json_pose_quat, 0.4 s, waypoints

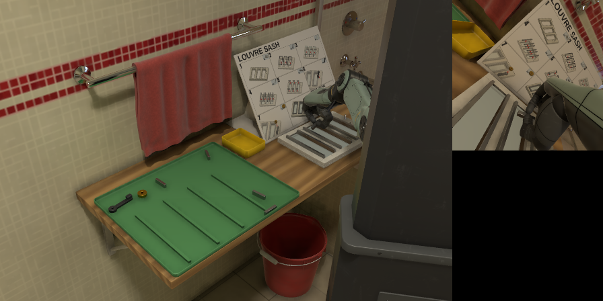R 698 155 43, 25 -8 -96, 70 71 12, 0, tips 22 45 129, 25 67 131, 8 54 75, -14 51 68. Base. Camera -695 205 832, 82 15 -55, 18 -98 0
{"arm": {"position": [0.698, 0.155, 0.043], "rotation": [0.133, 0.382, 0.915, 0.011], "gripper": 0.000, "thumb": [0.022, 0.045, 0.129], "index": [0.025, 0.067, 0.131], "middle": [0.008, 0.054, 0.075], "ring": [-0.014, 0.051, 0.068]}, "base": [0.000, 0.000, 0.000]}

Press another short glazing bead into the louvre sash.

{"arm": {"position": [0.698, 0.154, 0.047], "rotation": [0.105, 0.379, 0.919, 0.009], "thumb": [0.023, 0.051, 0.126], "index": [0.025, 0.062, 0.128], "middle": [0.008, 0.053, 0.076]}}
